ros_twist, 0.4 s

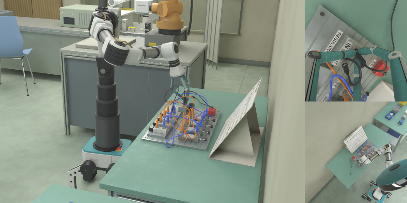R 519 -209 73, 32 9 -94, 95 -1 32, 6, tips 0 -7 196, 10 5 199, -7 7 199. Base. Camera 684 -2142 787, -17 92 -36, 98 19 3

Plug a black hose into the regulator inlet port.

twist: {linear: {x: 0.002, y: 0.002, z: 0.010}, angular: {x: 0.04, y: 0.04, z: 0.00}}
gripper: {position: 0.018}
thumb: {thumb_x: 0.000, thumb_y: 0.015, thumb_z: -0.006}
index: {index_x: -0.018, index_y: -0.012, index_z: -0.010}
middle: {middle_x: 0.018, middle_y: -0.012, middle_z: -0.012}
cmd_vel: {linear: {x: 0.000, y: 0.000}, angular: {z: 0.000}}
